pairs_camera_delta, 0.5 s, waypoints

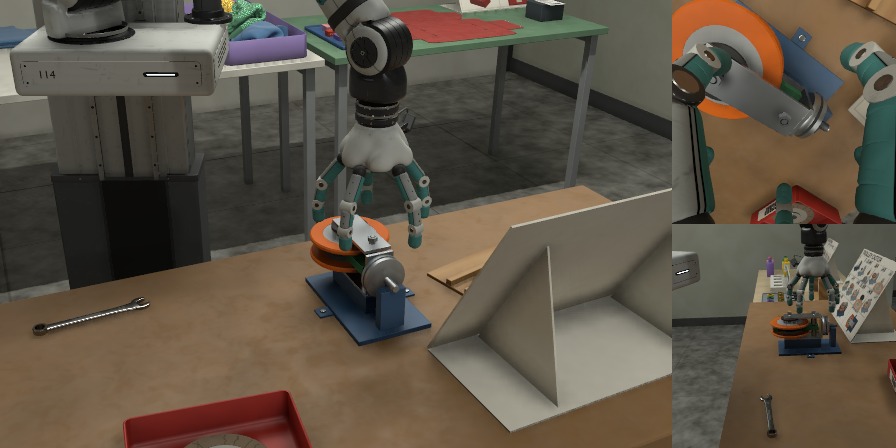R 55 -8 1156, -1 89 45, 9 45 -89, 143, tips 0 -77 147, 77 -25 147, 48 65 147, -47 66 147, -77 -25 147. Camera 664, 1 -89 -45

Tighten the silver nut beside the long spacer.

position x=+0 y=+0 z=-2 rotation rx=+0.5 ry=-51.4 rz=-25.6 grip=-32 thumb thumb_x=+0 thumb_y=+10 thumb_z=-1 index index_x=-20 index_y=+6 index_z=-1 middle middle_x=-12 middle_y=-16 middle_z=-1 ring ring_x=+12 ring_y=-17 ring_z=-1 little little_x=+19 little_y=+6 little_z=-1
